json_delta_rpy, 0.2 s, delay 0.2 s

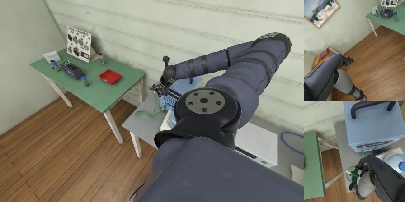R 363 -505 270, 74 25 -62, -36 -63 -69, 2, tips 17 34 106, 19 58 108, 7 45 63, -10 42 56, -22 41 51. L 430 218 523, 0 0 -100, -100 0 0, 96, tips 15 12 123, 21 -106 124, 4 -106 125, -13 -107 122, -28 -104 102. Base. Head -58 50. Camera 91 -66 788, 34 -55 -77, -85 -53 0

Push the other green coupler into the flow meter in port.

{"right": {"grip": 0.00}}
